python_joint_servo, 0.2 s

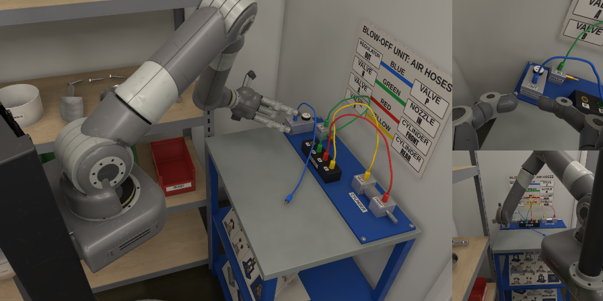R joints 3 55 33 112 62 -73 67, 737 153 120, 86 -18 -48, -13 -98 12, 27, tips 0 -26 158, 30 123 158, 0 24 160, -30 123 158. Torso joints 856. Base. Camera -124 -590 870, 51 58 -64, 75 -66 1
arm.servo_j([0.058, 0.956, 0.571, 1.962, 1.082, -1.280, 1.172])
arm.gripper.move(0.027)
arm.move_thumb(0.000, -0.026, 0.158)
arm.move_index(0.030, 0.123, 0.158)
arm.move_middle(0.000, 0.024, 0.160)
arm.move_ring(-0.030, 0.123, 0.158)
torso.move(0.856)
base.move(0.000, 0.000, 0.000)

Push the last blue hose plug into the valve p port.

arm.servo_j([0.082, 0.811, 0.605, 2.038, 1.313, -1.102, 0.824])
arm.move_index(0.030, 0.124, 0.157)
arm.move_middle(0.000, 0.024, 0.161)
arm.move_ring(-0.030, 0.125, 0.156)
